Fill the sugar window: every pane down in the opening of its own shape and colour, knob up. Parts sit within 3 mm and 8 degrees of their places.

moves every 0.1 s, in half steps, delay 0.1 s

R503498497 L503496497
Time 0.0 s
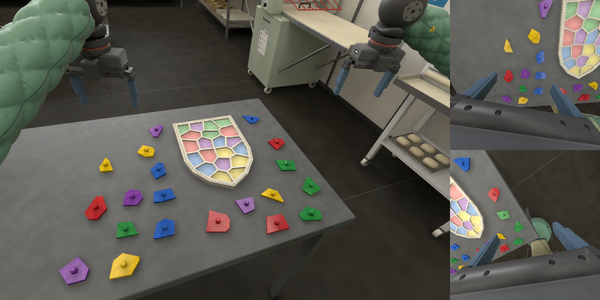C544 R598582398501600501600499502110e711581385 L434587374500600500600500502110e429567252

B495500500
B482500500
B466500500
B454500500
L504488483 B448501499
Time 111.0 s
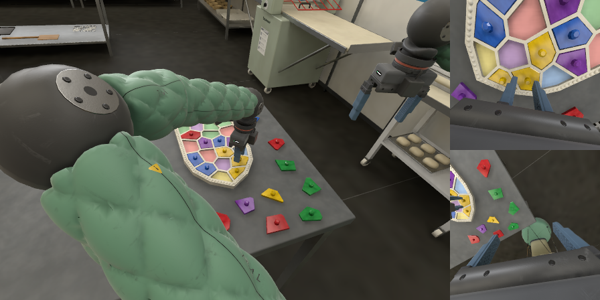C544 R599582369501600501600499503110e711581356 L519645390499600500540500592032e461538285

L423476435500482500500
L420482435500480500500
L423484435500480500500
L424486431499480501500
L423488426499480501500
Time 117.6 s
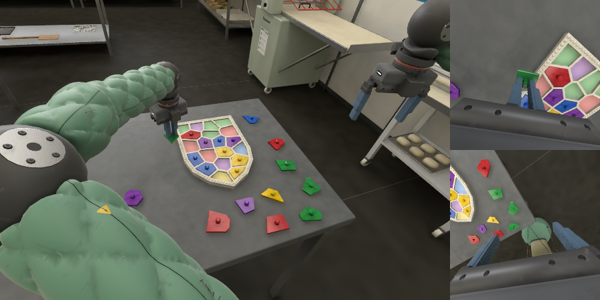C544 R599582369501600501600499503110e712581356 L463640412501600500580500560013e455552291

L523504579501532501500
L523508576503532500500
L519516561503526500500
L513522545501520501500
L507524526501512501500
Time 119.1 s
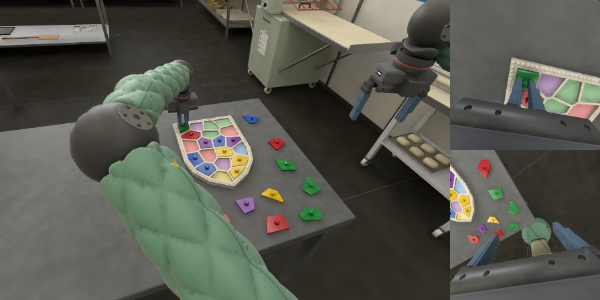C544 R599582369501600501600499503110e712581356 L468649434500600500594500533013e465560310

L503500497500500500500
L502500496
L500500497
hold
L501500499
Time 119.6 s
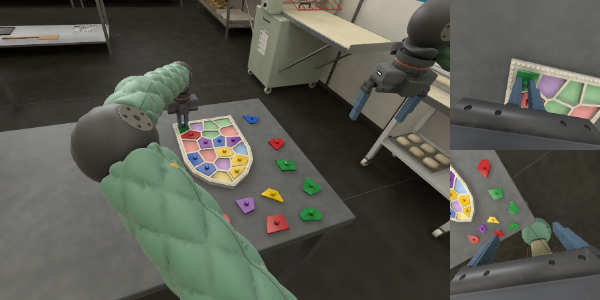C544 R599582369501600501600499503110e711581356 L468651434500600500594500533013e465561310

L503500497
L501500499
L500500497
L500500497
L503494497
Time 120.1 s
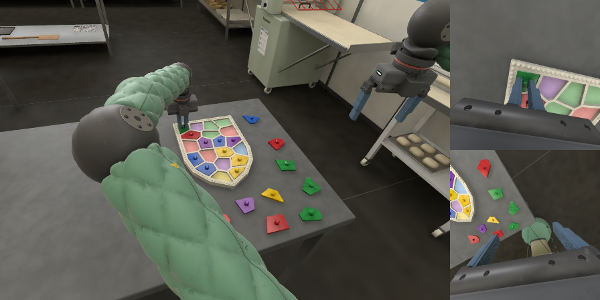C544 R599582369501600501600499503110e711581356 L468652434500600500594500533013e465561310

L503492497
hold
hold
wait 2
L500494497500500500514
L501494499500500500507
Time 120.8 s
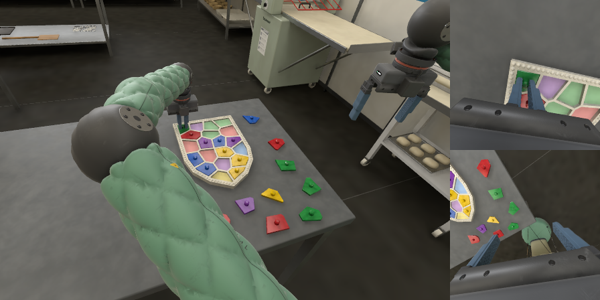C544 R599582369501600501600499503110e711581356 L468651434500600500594500533019e465561310

L503496497
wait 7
L502494496
hold
hold
hold
L501480499
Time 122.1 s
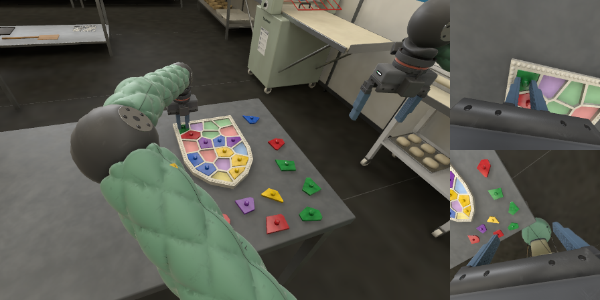C544 R599582369501600501600499503110e711581356 L468651434500600500594500533020e465561310

L500464494500498500512
L496452477500488500500
L488456457500478500500
L482462444500468500500
L480472435500464500500
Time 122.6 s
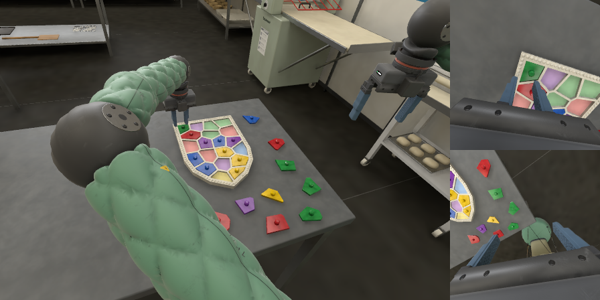C544 R599582369501600501600499503110e711580356 L465642427500600500589499546032e461556302

L480482432500462500500
L481484431500462500500
L483486430499462501500
L480488429499462501500
L480490429500462500500
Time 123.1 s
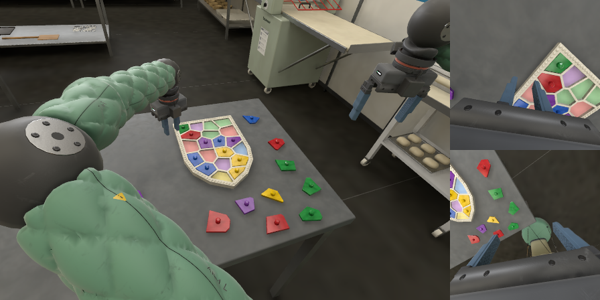C544 R599582369501600501600499503110e712581356 L460639409500600501568500574032e452551285

L478494431499464499500
L478496431499464499500
L477498432499462501500
L480498432499462501500
L481496431500462500500
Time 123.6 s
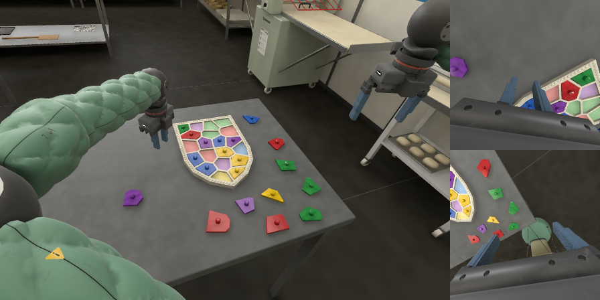C544 R599582369501600501600499503110e712581356 L454639392500600500539500592032e444551268

L481498431500462500500e483502457
L480500429500462500500e485502457
L480500432497464500500
L478502431497462500500
L481504431500462500500
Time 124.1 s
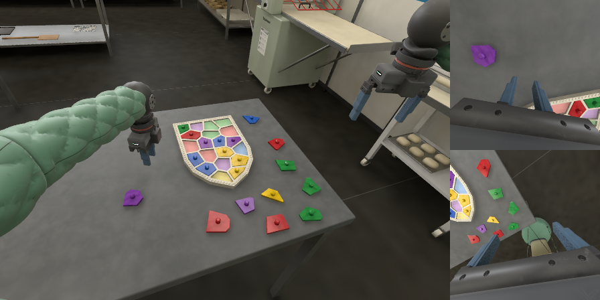C544 R599582369501600501600499503110e712581356 L448640374500600500506500600032e439552251

L483506430500462500500
L480508429500462500500
L480510432499464501500
L480518432499464501500
L482524441499468501500e497500470
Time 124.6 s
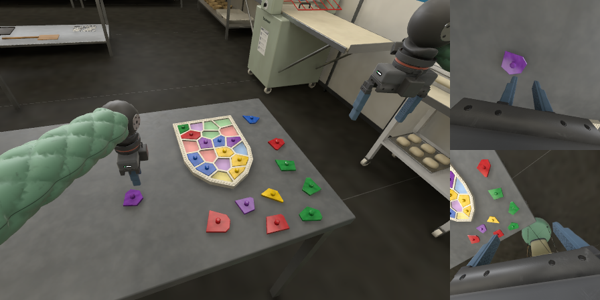C544 R599582369501600501600499503110e712581356 L443644357500600500473500596032e435555234

L487532455500476500500e496504487
L496534474500486500500
L499530487
L499522496
hold
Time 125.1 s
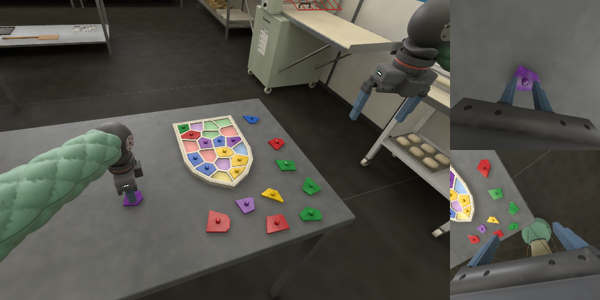C544 R599582369501600501600499503110e712581356 L441653351500600500461500592032e434556231

L503500497
hold
hold
L501496499
L501498499500498500477
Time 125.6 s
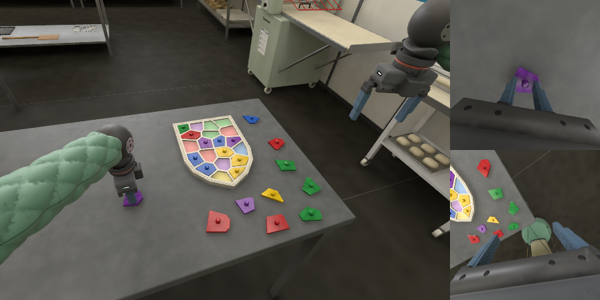C544 R599582369501600501600499503110e712581356 L441653351500600500462500592032e434556231

hold
L501496499500500500500
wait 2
L503494497500500500495
L503494497500500500504
hold
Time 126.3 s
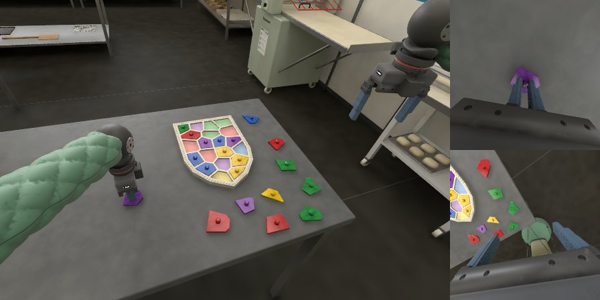C544 R599582369501600501600499503110e712581356 L441653352500600500461500592013e434556231

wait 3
L502492496
L502488496
L503482497
L504476499500504500500
L508474500500516500500
L510474502500528500500
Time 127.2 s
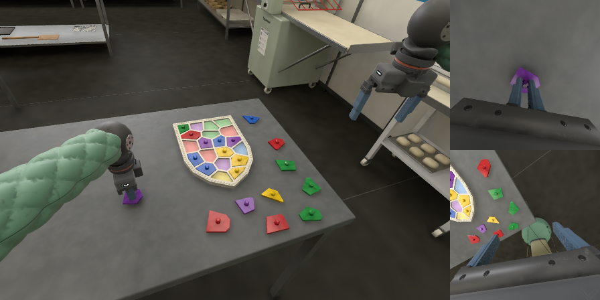C544 R599582369501600501600499503110e712581356 L441650352500600500463500593013e434555230

L513480502500536500500
L514484504500538500500
L514488504501538501500
L514488504500538500500e495516518
L514488504500538500500
